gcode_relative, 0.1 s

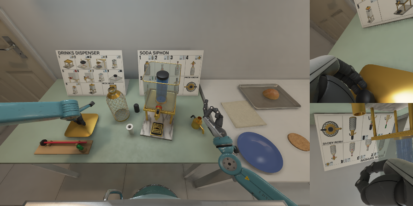R 449 -278 990, 72 -43 55, 65 71 -28, 0, tips 33 78 94, 29 110 121, 5 40 64. L 480 423 804, -1 0 -100, -50 -87 1, 44, tips 15 -16 125, 21 -76 126, 4 -75 125. Base. Head 0 50. Camera 141 0 1370, 64 0 -77, 0 -100 0

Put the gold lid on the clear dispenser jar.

T2 G91 G1 X0.0 Y0.0 Z0.0 A0.0 B0.0 C0.0 S35.4
T2 M100 (thumb) 0.0 -1.0 0.0
T2 M100 (index) 0.0 2.0 0.0
T2 M100 (middle) 0.0 1.5 0.0
